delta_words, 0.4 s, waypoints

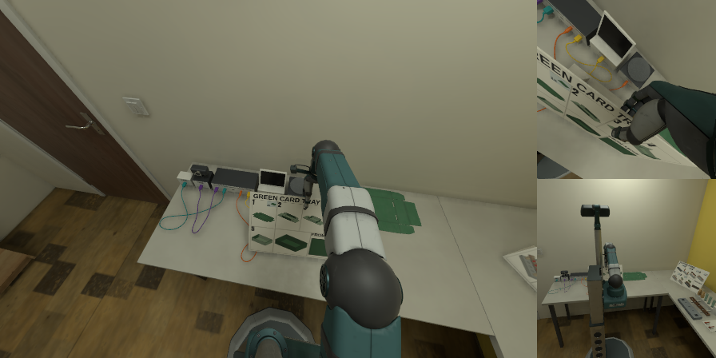R 144 621 343, -10 80 -59, 14 60 79, 31, tips 15 23 125, 22 70 126, 4 67 125. Base. Head 100 54. Camera 877, 0 81 59, 100 0 0

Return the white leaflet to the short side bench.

R right 0 tipaway 0 open 21t500491500i499511500m500513501 B500500500
